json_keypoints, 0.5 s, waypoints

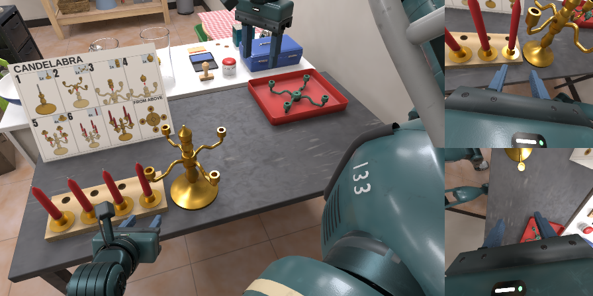R 454 -174 340, 0 1 -100, 100 4 0, 62. L 438 204 105, 57 -59 -57, -72 -70 0, 46. Base. Camera 91 284 635, 52 -48 -71, -70 -72 -3
{"right": {"points": [453.8, -174.8, 460.1, 412.6, -175.8, 340.1, 494.9, -172.4, 340.1]}, "left": {"points": [369.9, 274.5, 173.3, 414.4, 180.6, 104.9, 462.0, 226.8, 104.6]}, "base": [0.0, 0.0, 0.000]}

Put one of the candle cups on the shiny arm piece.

{"right": {"points": [442.5, -236.9, 471.6, 400.2, -232.5, 351.5, 485.1, -241.4, 351.7]}, "left": {"points": [414.3, 289.4, 138.4, 476.6, 206.6, 69.4, 514.1, 261.3, 69.5]}}
